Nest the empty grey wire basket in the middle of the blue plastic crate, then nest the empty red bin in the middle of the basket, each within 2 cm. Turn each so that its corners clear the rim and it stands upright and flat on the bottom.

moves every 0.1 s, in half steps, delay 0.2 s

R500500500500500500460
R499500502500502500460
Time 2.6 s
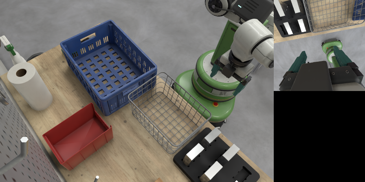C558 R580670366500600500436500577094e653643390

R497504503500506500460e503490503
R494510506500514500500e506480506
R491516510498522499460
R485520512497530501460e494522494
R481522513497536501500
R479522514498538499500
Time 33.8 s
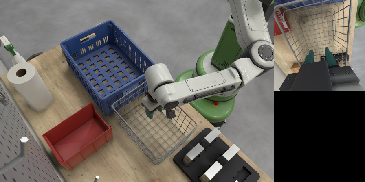C558 R515699349501600501577498563039e592639369

R456500462503500497500
R455500464503500497500
R457504465501500496500
R459510465
R468528475500500500500
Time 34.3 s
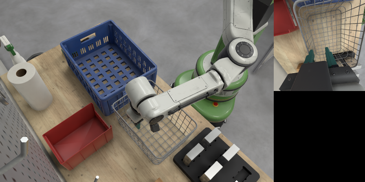C558 R503700339505600504577493563039e574636370

R482542486
R493552496
R498550499
R503544503
R504538501
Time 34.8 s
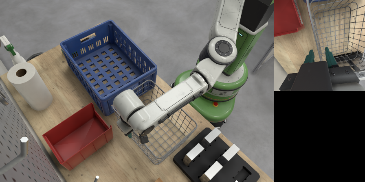C558 R497709335506600505577492563039e565640373

R503530503
R501524503
R502514501
R500510500
R500504500
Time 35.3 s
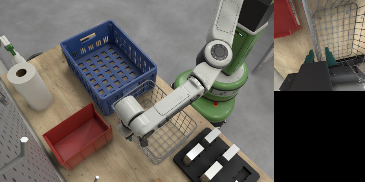C558 R498718335506600505577493563039e564644374

hold
R500498500500500500461
hold
hold
hold
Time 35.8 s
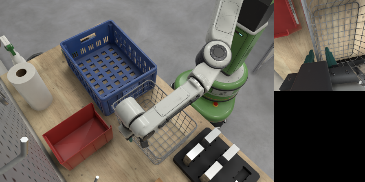C558 R498719335506600505577493563039e564644374

hold
hold
hold
hold
hold
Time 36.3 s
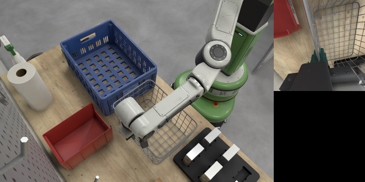C558 R498719335506600505577492563008e564644375

hold
R500494500
R500486500
R501472498e504480493
R501458498
R499442497
R497428497504500495500
R497418495
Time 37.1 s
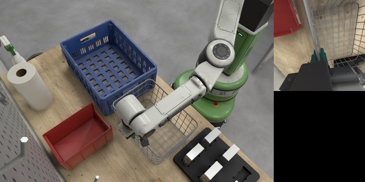C558 R498713335504600503577494563008e566640373

R496412494
R494414494
R493414496503502499500
R494416494e489450496
R494416494501502496500
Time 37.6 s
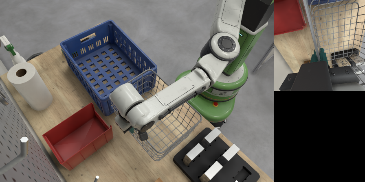C558 R496692333505600504577493563008e565630371

R489416503
R482418517503502497500
R474434534
R465452549503502497500
R460470563e479486508
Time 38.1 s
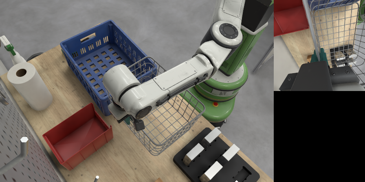C558 R492671334505600504578493562008e561619371

R460484571
R461492573501502496500
R463496574
R463496574503502497500e473500510
R461496573
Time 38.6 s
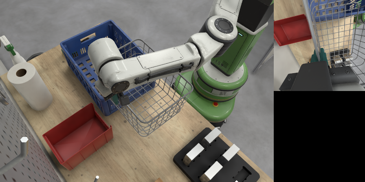C558 R482666351506600503579493561008e556618373

R461494573503504497500
R460494575
R464496572
R462496572e461496521
R461496573503502497500
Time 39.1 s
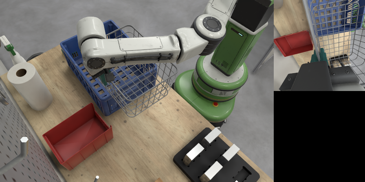C558 R471666370506600504580493560008e548619376

R461496573
R461498573
R462496572501502496500
R462496572501504496500e453494535
R462498572
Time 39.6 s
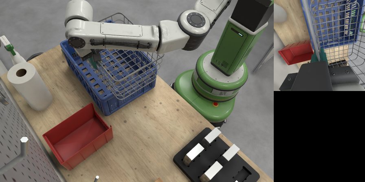C558 R460667389506600504580493559008e537620383

R462504572503502497500
R464516570
R467530563
R475546551e469520530
R483564532
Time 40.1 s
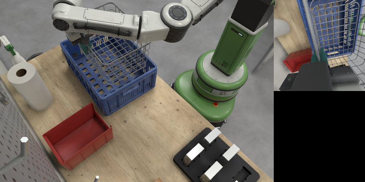C558 R450669407507600504581492558008e526621392

R491572514
R498574506
R501578503
R502574501e500534513
R504568501
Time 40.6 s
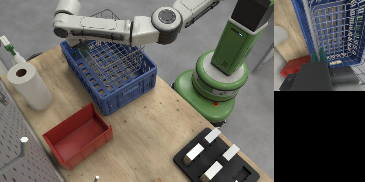C558 R446688413507600504581492558008e524632396

R504558501
R504552501
R502538501
R503528503
R502518501
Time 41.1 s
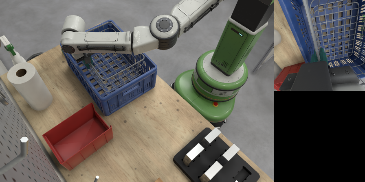C558 R446705413507600504581492558008e524639399

R502508501
R502502501504500495500
hold
hold
hold
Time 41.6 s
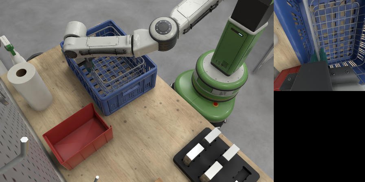C558 R446710413507600505581491558008e523641400

hold
hold
R503494503
R505494504
hold
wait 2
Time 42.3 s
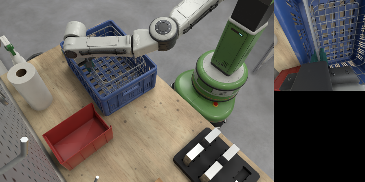C558 R447710413507600505581491558008e524641399

R502500501
R500504500
R500506500
R500506500
R501508498
R501508498501498498500
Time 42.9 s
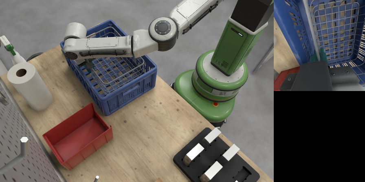C558 R446712413507600505581491558008e523642400

R500506500
R500504500
R500504500
R502504501
R504504501
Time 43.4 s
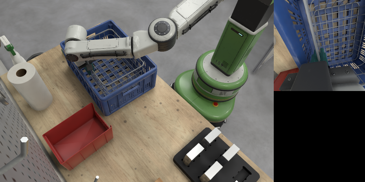C558 R446715413507600504581492558008e523643401

hold
R502500501
R502500501
R502502501
R502496501
hold
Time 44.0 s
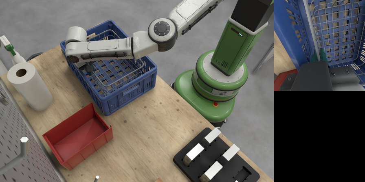C558 R446716413507600505581492558008e523644401

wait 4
R502496501501500498500
R502502501497500501515
R503502499497500501509
hold
R500502500
hold
hold
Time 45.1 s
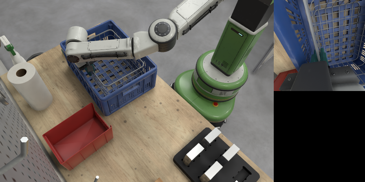C558 R446716413506600504581493559017e524644401

R500498500
hold
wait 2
R500492500
R500484500
R498472499
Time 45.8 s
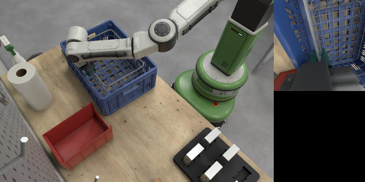C558 R446715413506600504581493559017e524644401

R498460499
R498448499
R498440499
R497438495
R498440487499498502500
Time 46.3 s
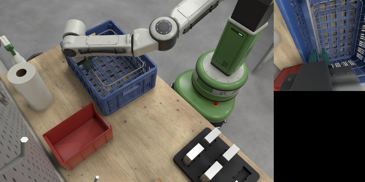C558 R446704413506600504581493559017e524639399

R502450473499488504500
R507458460500478506500e523478470
R512472451499470508500
R514482446501464509520
R515492442501462509500
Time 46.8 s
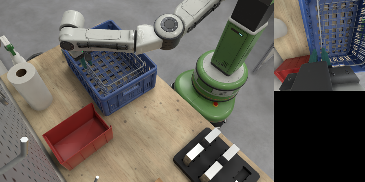C558 R447692405501600503572497569017e528633392

R516498440499462510500
R515500442499464510500
R515500442501464511500
R518502441501464511500e540504475
R518502441499464510500
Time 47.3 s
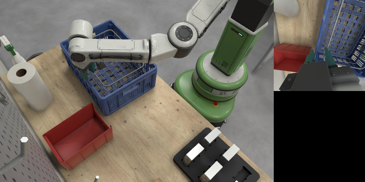C558 R451691389491600502544502590037e539636384

R516502440499462510500
R515504442499462508500
R516502440499464510500
R516500440499464510500
R518500441499464510500e531502483
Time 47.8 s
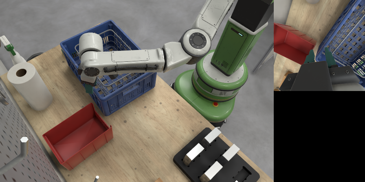C558 R455692373482598497512505599037e548637380

R516500440501464511500
R518500441501464511500
R518500441499462510500
R518500441499462510500
R516500440499464510500
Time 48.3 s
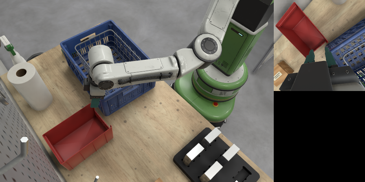C558 R459693357475596490478505597037e556639376

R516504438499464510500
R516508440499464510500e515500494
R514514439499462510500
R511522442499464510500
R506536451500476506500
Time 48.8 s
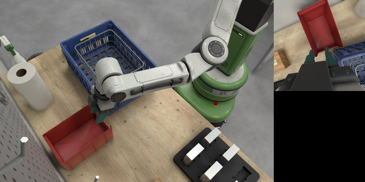C558 R463694341472594480446502584037e560640375

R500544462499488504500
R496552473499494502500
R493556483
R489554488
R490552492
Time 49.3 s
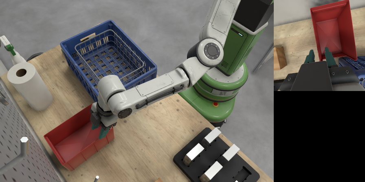C558 R463707332471593476436500577037e556645378

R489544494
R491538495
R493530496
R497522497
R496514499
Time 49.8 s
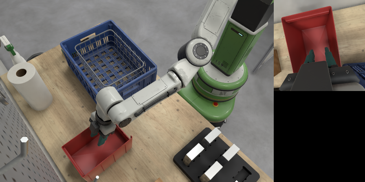C558 R461718330471593476436500577037e549648382

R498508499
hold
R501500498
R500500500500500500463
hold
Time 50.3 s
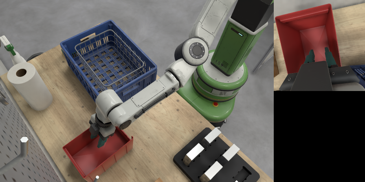C558 R460720329471593476436500577037e548649383

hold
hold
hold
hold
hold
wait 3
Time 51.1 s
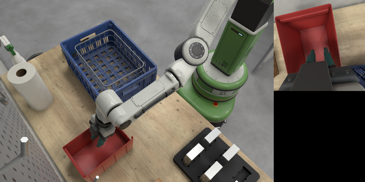C558 R460720329471593476436500577022e548649383

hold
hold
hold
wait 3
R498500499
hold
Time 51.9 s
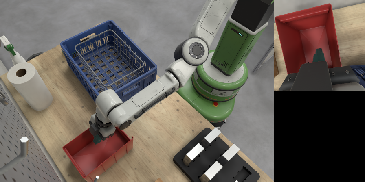C558 R460720329471593476436500577000e548649383

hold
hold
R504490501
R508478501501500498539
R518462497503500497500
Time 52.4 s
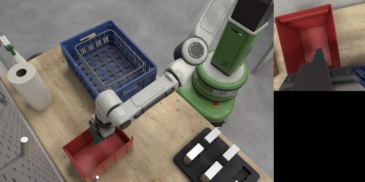C558 R460720329471593476436500577000e548648383

R525450496503500497500e532478473
R535448490503500497500
R545454485504500495500
R552462482
R557472479503500497500
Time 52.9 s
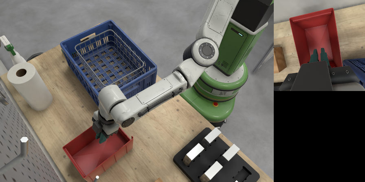C558 R468709327474594478436500577022e556644377

R560482478504500495500
R558490477504500495500
R551498481
R541502484503500499500
R527504490
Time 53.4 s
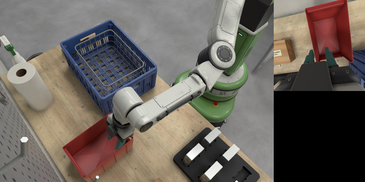C558 R482704322477595481436500577039e568644373

R516504495501500498500
hold
R503500499
hold
hold
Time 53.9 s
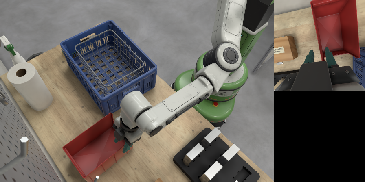C558 R486705320478596481436500577039e571645373

hold
R500506500500500500489
R496516499
R493530496
R489540494
R489546494
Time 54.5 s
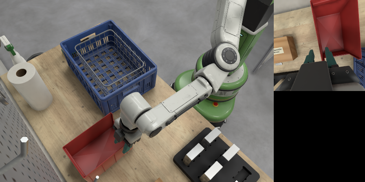C558 R486709320478596481436500577038e569646374

R488546492
R490540492
R491532495
R495520496
R499512497500498500500
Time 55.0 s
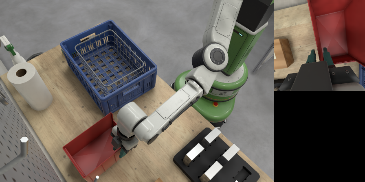C558 R483720318478596482436500577028e562649377

hold
R500500500500500500500
hold
R500498500500500500472
R500498500
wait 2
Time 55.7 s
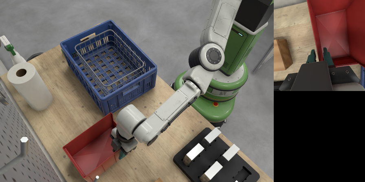C558 R483721317478596482435500576028e560649378

hold
hold
hold
hold
hold
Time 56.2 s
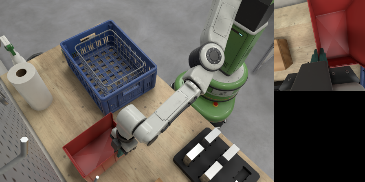C558 R482721318478596482435499576007e560649378

hold
R500494500
R500484500
R498468499
R496452499e508474488
R496444499
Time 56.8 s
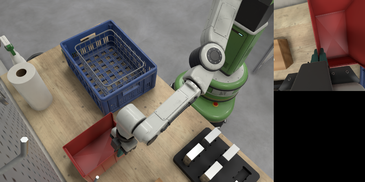C558 R482719318479596481435501576007e560648377

R498450499
R500464500
R500476500
R500486500
hold
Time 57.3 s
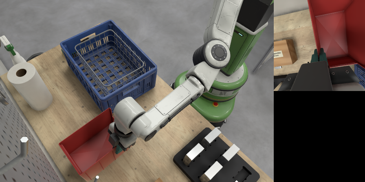C558 R482708317479596481435501576007e562643375

hold
R498490499
R498482499501500504500
R497470501
R497462501
R494446500503500503500
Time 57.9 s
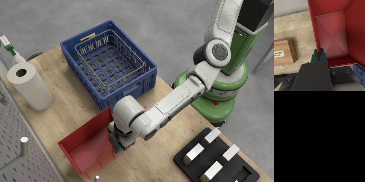C558 R482706317478596482435500576007e563642374

R494436500
R492430499503500505500
R492430499503500505500
R494430500503502505500
R493432502501506503500e498462493
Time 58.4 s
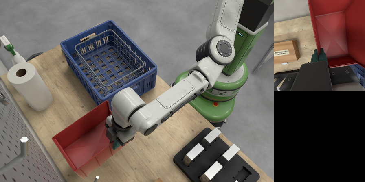C558 R480691317477596483435498576007e563635372

R491436508501518503500
R488438517501528503500
R482448530499532504500
R476456541499532504500
R470472551499532502500
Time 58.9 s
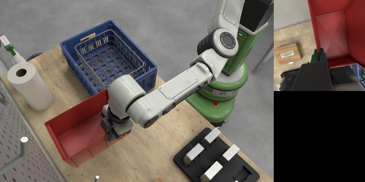C558 R478675319474596488448496585007e562627371

R468482559501534503500
R468492565501534503500
R470496564501534503500e491502503
R470496564500532500500
R470496564500532500500
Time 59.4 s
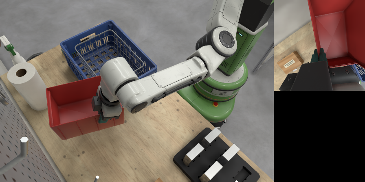C558 R470670334471595496477497597007e560628372

R474500567501534503500
R476496568503534503500
R477496570501532503500
R479496571502532501500
R488498570502534501500
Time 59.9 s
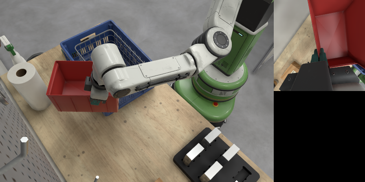C558 R463670351471595505507497600007e557630374

R490498568502534501500e491506501
R493498571501532503500
R495496572502532501500
R498494571502534501500
R500496571502534501500
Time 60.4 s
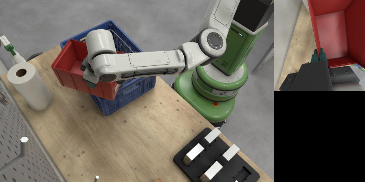C558 R459670369473596513537498593007e555632375

R502498570502532501500
R504498571502532501500
R504498571502534501500e485500508
R504496571502534501500
R502498570502534501500
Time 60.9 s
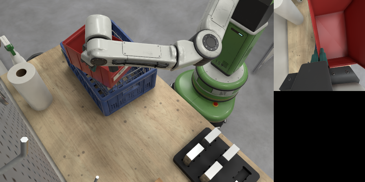C558 R460670388478596520564499577007e552634377

R503502568503530499500
R503500562503520499500
R502502551
R501506536
R498508525
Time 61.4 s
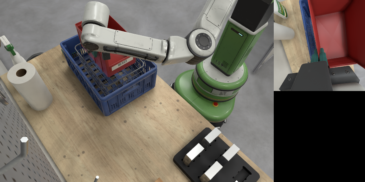C558 R460670405484596524581499559007e548636379

R499508515
R501506504503500499500
R500504500
R500500500
R502498501503500499500
